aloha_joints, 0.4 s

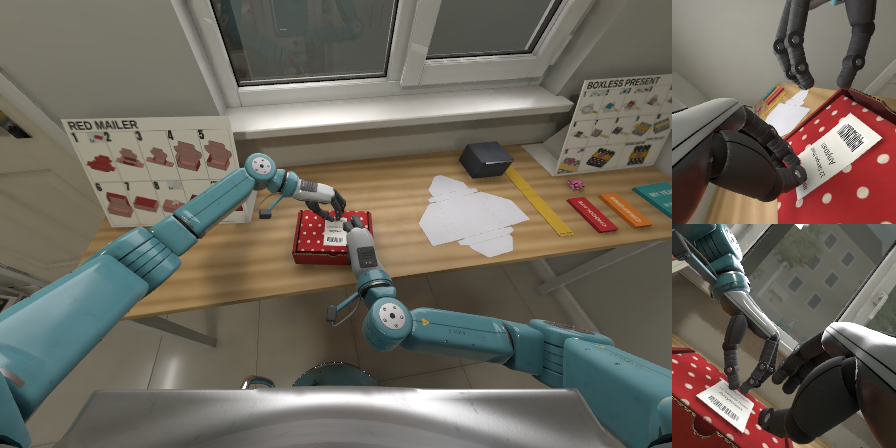R joints 33 28 -80 121 -53 -76 85, 444 -32 855, 70 15 -70, 70 6 71, 28, tips 15 24 124, 21 67 125, 4 67 125. L joints 59 19 -55 64 103 -61 -73, 535 6 820, -1 -38 -92, 1 92 -38, 1, tips 21 -41 123, 21 -56 126, 4 -57 125. Torso joints 264. Base. Head 0 54. Camera 156 0 1309, 58 0 -81, 0 -100 0
[1.029, 0.325, -0.956, 1.123, 1.806, -1.067, -1.271, 0.01, 0.021, -0.041, 0.123, 0.021, -0.056, 0.126, 0.004, -0.057, 0.125, 0.570, 0.491, -1.393, 2.120, -0.916, -1.322, 1.478, 0.29, 0.015, 0.024, 0.124, 0.021, 0.067, 0.125, 0.004, 0.067, 0.125, 0.264, 0.000, 0.000, 0.000, -0.001, 0.948]

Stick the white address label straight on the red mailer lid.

[1.022, 0.318, -0.957, 1.091, 1.801, -1.066, -1.302, 0.28, 0.004, -0.014, 0.126, 0.021, -0.056, 0.126, 0.004, -0.057, 0.125, 0.749, 1.145, -1.191, 2.331, -0.173, -0.550, 1.298, 0.41, 0.015, 0.020, 0.125, 0.021, 0.074, 0.126, 0.004, 0.074, 0.126, 0.263, 0.000, 0.000, 0.000, -0.001, 0.948]
